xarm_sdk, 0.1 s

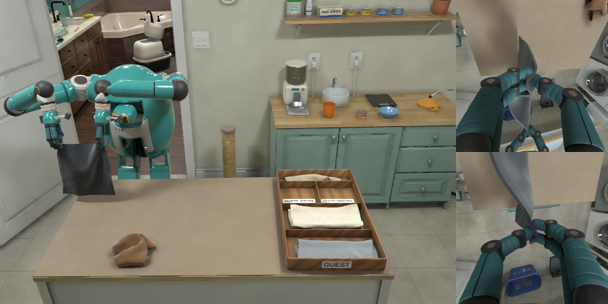R 494 -202 1084, 26 12 -96, 97 -1 26, 0, tips 0 -4 142, 12 7 144, -12 7 144. L 495 -21 1084, 25 -13 -96, 97 1 25, 0, tips 0 5 142, 12 -7 144, -12 -8 145. Base. Camera 2010 551 1878, -87 -3 -48, -2 100 -3
right.set_servo_cartesian([494.4, -201.8, 1084.2, 165.0, -6.8, 91.5])
right.set_gripper_position(0)
right.move_thumb(0.0, -4.4, 141.9)
right.move_index(11.5, 7.4, 144.2)
right.move_middle(-11.5, 6.6, 144.0)
left.set_servo_cartesian([494.8, -20.6, 1084.4, 165.2, 7.1, 88.7])
left.set_gripper_position(0)
left.move_thumb(0.0, 5.0, 142.3)
left.move_index(11.5, -6.6, 144.4)
left.move_middle(-11.5, -7.6, 144.9)
base.move(0.0, 0.0, 0.0)

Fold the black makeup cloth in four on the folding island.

right.set_servo_cartesian([492.0, -199.1, 1077.2, 165.0, -6.8, 92.0])
right.move_thumb(0.0, 10.7, 133.1)
right.move_index(11.5, -5.4, 138.2)
right.move_middle(-11.5, -5.6, 138.1)
left.set_servo_cartesian([490.3, -10.2, 1077.4, 164.7, 7.2, 89.1])
left.move_thumb(0.0, -10.5, 133.3)
left.move_index(11.5, 6.6, 138.0)
left.move_middle(-11.5, 6.6, 137.9)
base.move(0.0, 0.2, 0.0)
